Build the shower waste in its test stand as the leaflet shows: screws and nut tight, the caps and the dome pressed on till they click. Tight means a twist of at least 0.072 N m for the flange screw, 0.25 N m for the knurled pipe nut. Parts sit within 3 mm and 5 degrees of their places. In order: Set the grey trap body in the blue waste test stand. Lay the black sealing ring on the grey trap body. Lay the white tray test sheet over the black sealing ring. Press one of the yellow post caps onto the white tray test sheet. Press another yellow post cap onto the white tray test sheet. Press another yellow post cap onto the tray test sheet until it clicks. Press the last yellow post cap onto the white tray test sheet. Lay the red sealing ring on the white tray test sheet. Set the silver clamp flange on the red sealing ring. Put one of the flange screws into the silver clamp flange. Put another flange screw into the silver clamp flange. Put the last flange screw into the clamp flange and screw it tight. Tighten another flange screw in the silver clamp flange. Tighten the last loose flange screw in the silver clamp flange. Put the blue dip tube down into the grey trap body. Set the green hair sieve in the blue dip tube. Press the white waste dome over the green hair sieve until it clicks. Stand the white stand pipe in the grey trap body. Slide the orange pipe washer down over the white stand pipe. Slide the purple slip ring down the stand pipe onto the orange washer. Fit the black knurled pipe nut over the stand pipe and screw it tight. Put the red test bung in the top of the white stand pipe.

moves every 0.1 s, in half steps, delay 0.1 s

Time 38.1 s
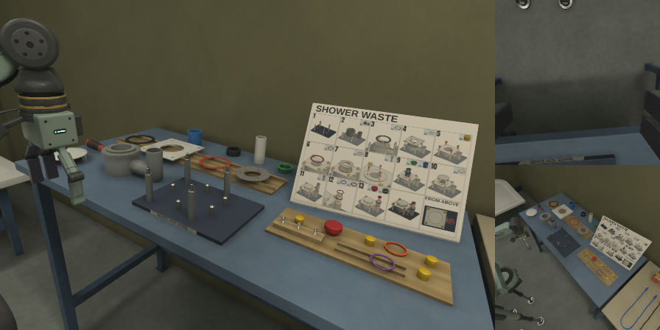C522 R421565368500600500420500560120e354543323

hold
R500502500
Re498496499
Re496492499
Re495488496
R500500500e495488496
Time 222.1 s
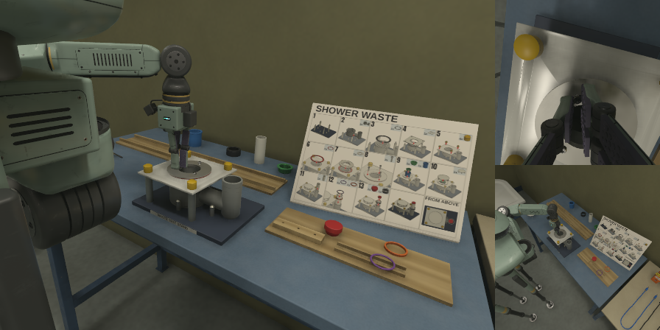C522 R461570425500600500538500592007e376517395

R496500494500626500500e495550522
R495500496500626500500e496532511
R494500498500624500500e494510498
R494500500500626500500e496514501
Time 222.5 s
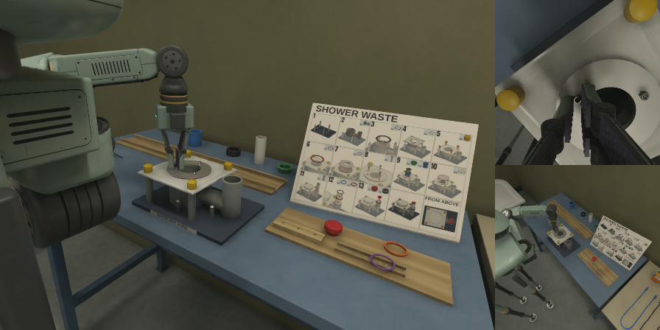C522 R460570424500600500595500530007e375527400

R493500502500624500500e496508499
R492500504500626500500e496500494
R494500504500626500500e496498494
R494500504500626500500e499500497
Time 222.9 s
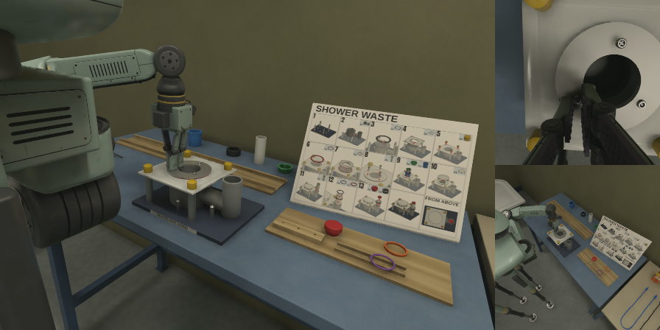C522 R459570424500600500583500445007e374529399

R496500507500626500500e499494496
R497500508500628500500e499494496
R500500506500626500500e502498501
R502500507500626500500e502496501
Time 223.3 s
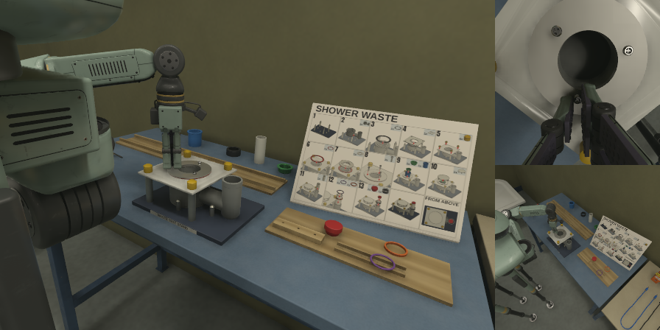C522 R458570426500600500498500400007e374528398

R502500507500626500500e502494501
R504502506500630500500e503498503
R505502504500628500500e505496504
R508502503500628500500e506498506
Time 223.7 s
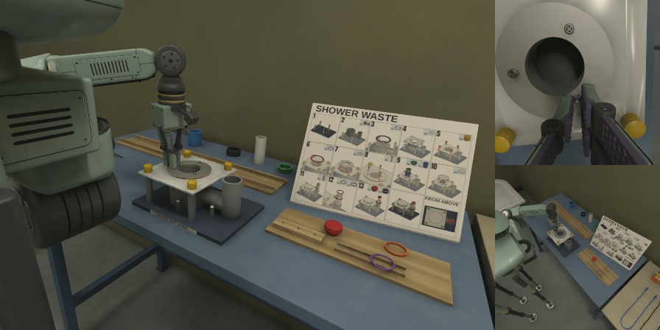C522 R458570427500600500428500430007e374527399

R508502501500626500500e506504508
R506502500500628500500e504502506
R507502498500628500500e504502506
R508502496500628500500e504500506
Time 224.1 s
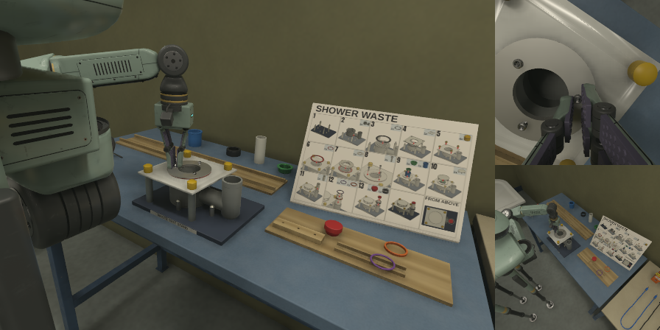C522 R460570427500600500401500512007e376527400

R506502496500616500500
R503502497500578500500e503522511
R503502499500530500514
R501502498500506500512
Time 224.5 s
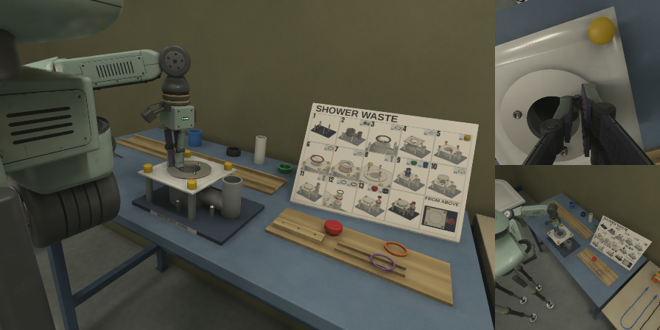C522 R461570427500600500439500579008e377530402

hold
hold
hold
hold
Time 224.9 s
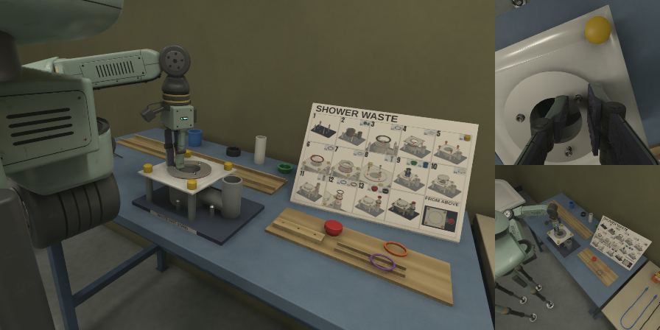C522 R461570426500600501440499580021e377530402

hold
hold
hold
R499502504500450500500
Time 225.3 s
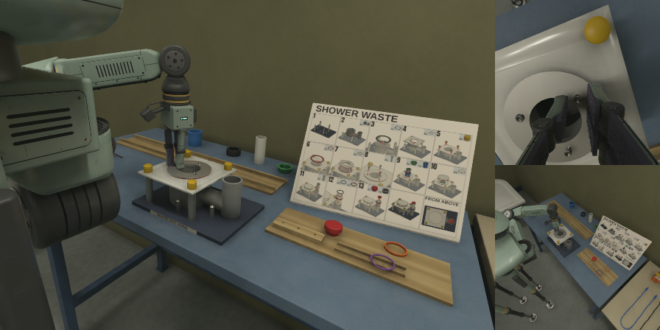C522 R461570426500600500440499580019e377530402

R496502505500400500500e494452473
R494502504500374500500
R493502502501372498500
R491502501501372498500e495474477
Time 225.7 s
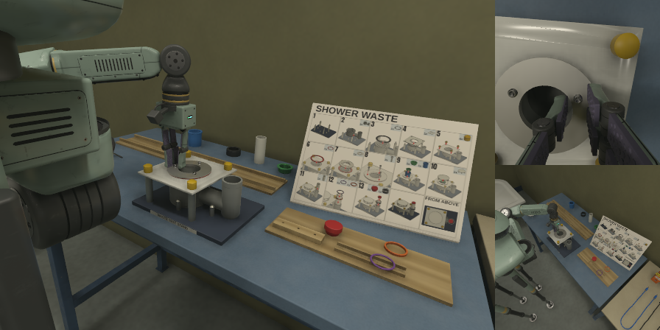C522 R460570427499600500407499537019e376522398

R492502499500374500500e494502494
R494502498500376500500e494498492
R495502496500376500500e495494490
R493502496500372500500e494502494
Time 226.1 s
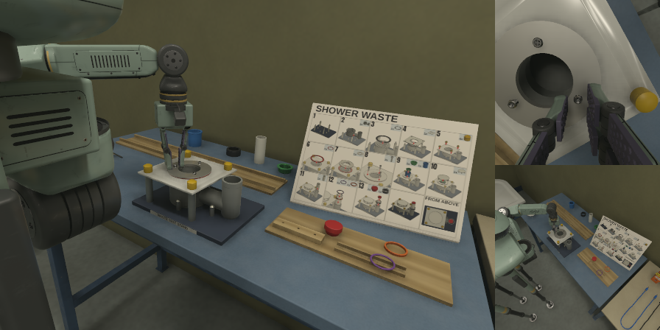C522 R459570427500600500419500441020e375518394

R496502494500372500500e496494492
R498502493500374500500e496494492
R501502492500376500500e497500497
R502502494500374500500e497496495
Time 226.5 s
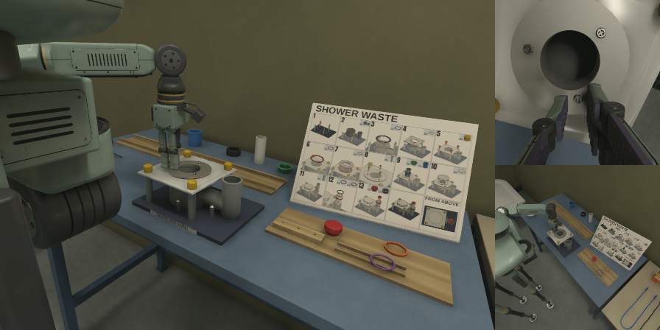C522 R458570426500600500485500401020e374517393

R504502495500374500500e501496498
R504502493500376500500e501506504
R506502496500374500500e499510508
R507502498500376500500e503498503
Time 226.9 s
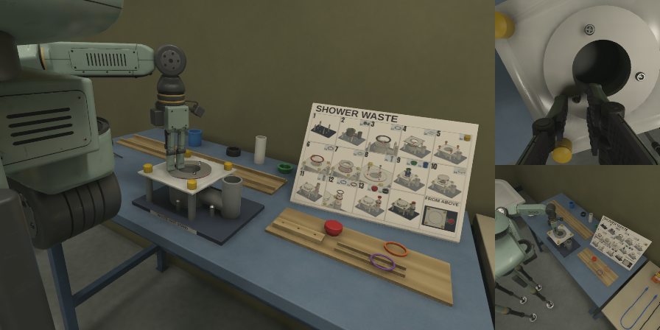C522 R458570424500600500569500428020e374517393

R507502498500376500500e503496503
R507502498500374500500e504506508
R508502503500376500500e503508509
R507502504500374500500e506498506
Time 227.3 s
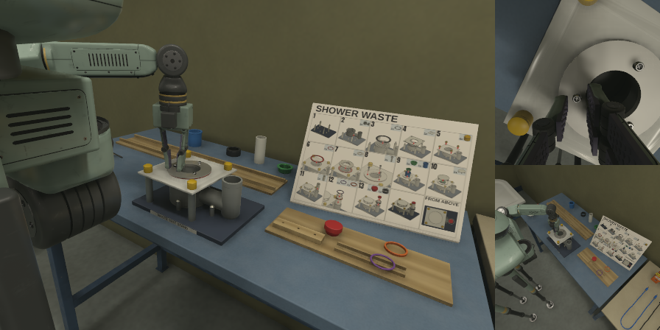C522 R460570424500600500600500507019e375517394

R507502504500376500500e504498506
R504502506500374500500e503508509
R504502506500382500500e504494501
R503502503500426500500
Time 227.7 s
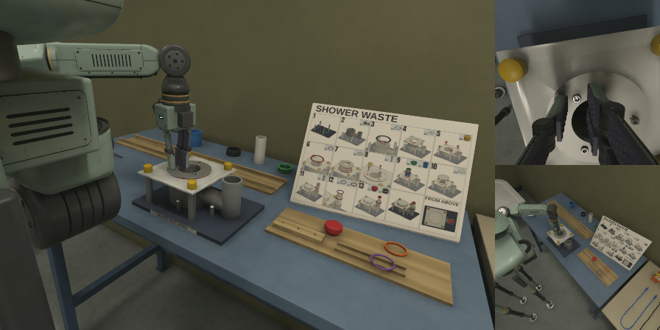C522 R461570425500600500556500583020e376518395

R500502500500470500500
hold
hold
hold
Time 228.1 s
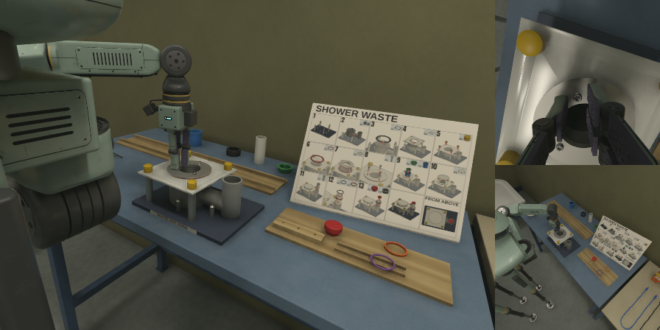C522 R461570425500600500525500597020e377516395

hold
R500504500500502500490
R500504500500502500490
R500504500500502500490
R499504502500500500484
hold
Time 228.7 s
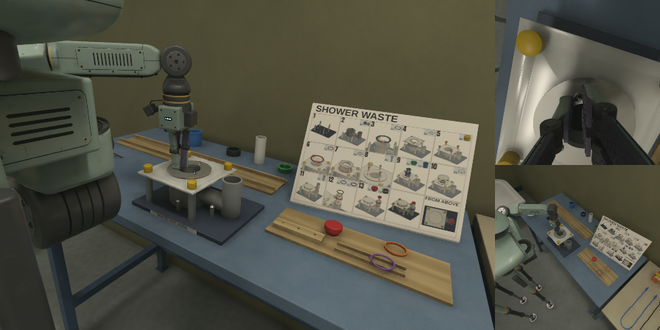C522 R461570425500600500526500597009e377516395

hold
R500502500
hold
hold
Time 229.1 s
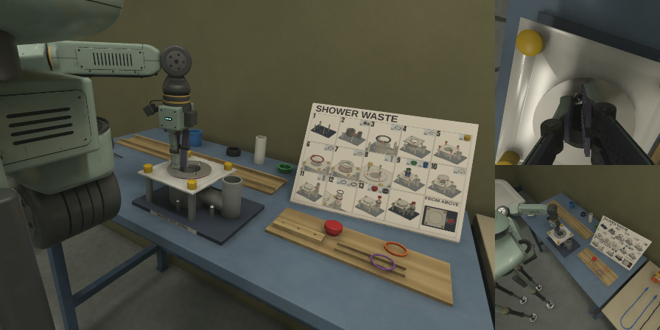C522 R461570425500600500525500597008e377516395

hold
R500502500500510500500
R499502497500550500500
R497502495500596500500
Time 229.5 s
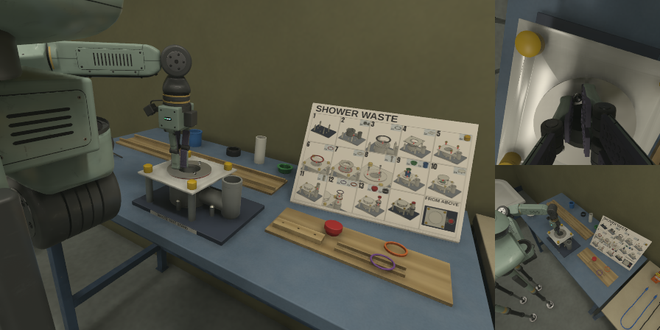C522 R461570425500600500531500595008e377516395

R496502494500622500500e494568532
R493502496500630500500e495552522
R492502497500626500500e495532509
R494502500500626500500e494510498
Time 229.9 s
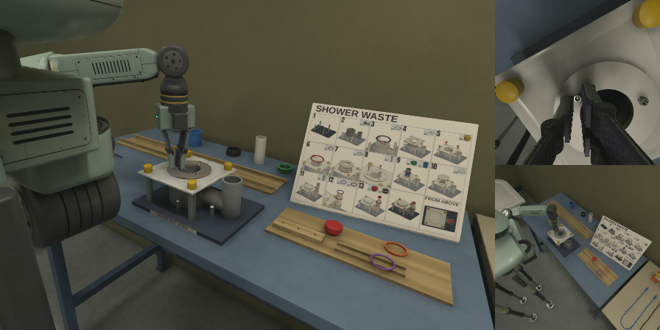C522 R460570424500600500591500540007e375526399

R493502502500628500500e496514501
R494502504500626500500e496510501
R494502504500626500500e497502497
R496502507500626500500e497500497
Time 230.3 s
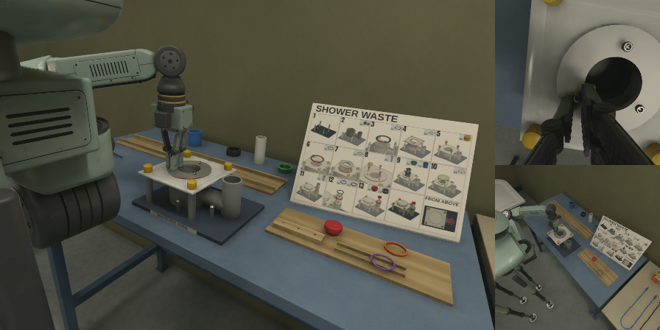C522 R458570424500600500583500445007e374529399

R497502508500626500500e500502500
R499502508500628500500e499496497
R501502509501628498500e499494496
R504502508501630498500e502498501
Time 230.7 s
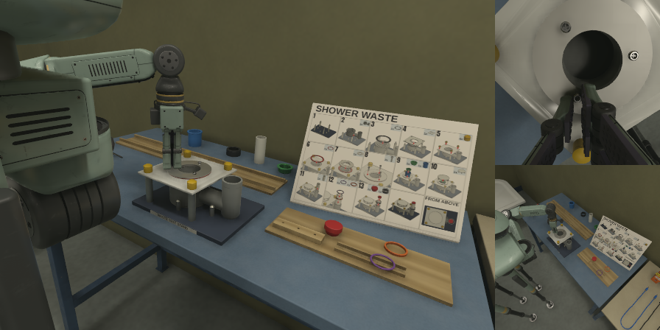C522 R458570425500600500521500402007e374529399

R506502508500630500500e503496503
R506502506500628500500e504490501
R507502504500626500500e503498503
R508502503500628500500e503498503
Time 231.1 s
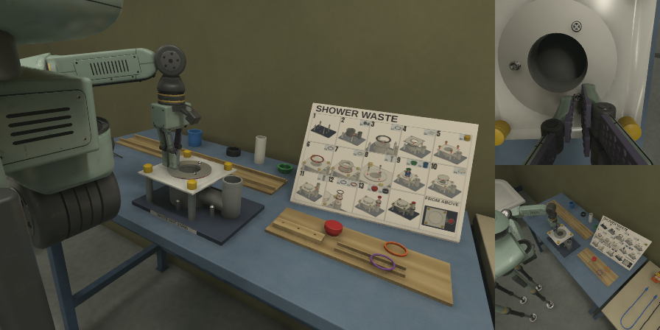C522 R458570427500600500436500424007e374527399

R508502503500626500500e504500506
R508502501498626499500e506504508
R509502499498626499500e504500506
R508502496500628500500e506508508
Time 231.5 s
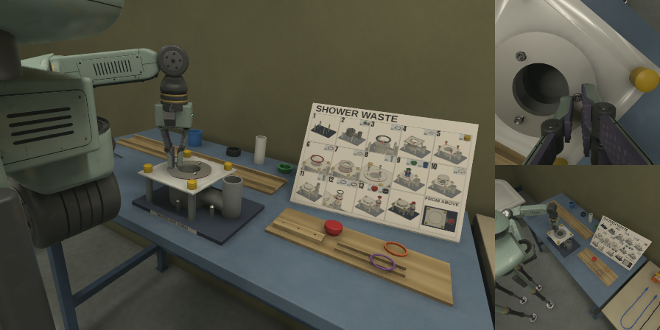C522 R460570427500600500400500503007e375527400

R506502496500624500500e503504505
R506502496500616500500e503512509
R503502497500574500500
R501502498500530500515
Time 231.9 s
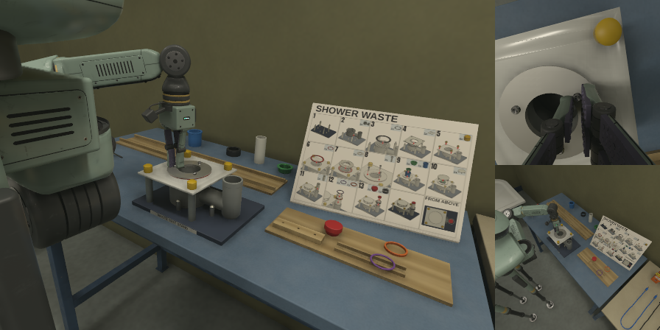C522 R461570427500600500435500576007e376528401

R498502499500506500512
hold
hold
hold
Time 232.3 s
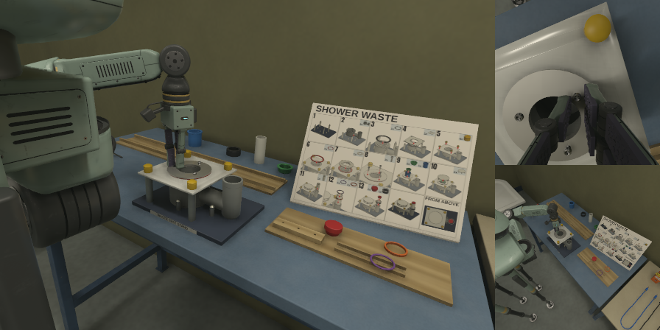C522 R461570426500600500440500580019e376530402

R500504500
hold
hold
R499502502500450500500
R496502505500400500500e496452473
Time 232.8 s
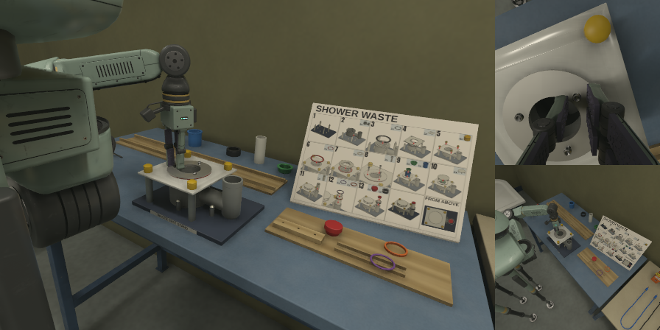C522 R461570426500600500438500579019e376530402

R494502504500374500500
R493502502500376500500
R492502499500376500500e495472477
R492502497501374498500e492502491
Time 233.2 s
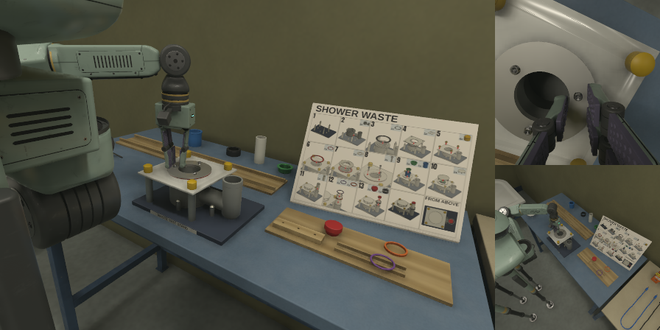C522 R460570427499600500400499504020e376519396

R492502497501374498500e493498489
R492502497500372500500e493494489
R496502494500376500500e496500494
R498502493500376500500e497494491
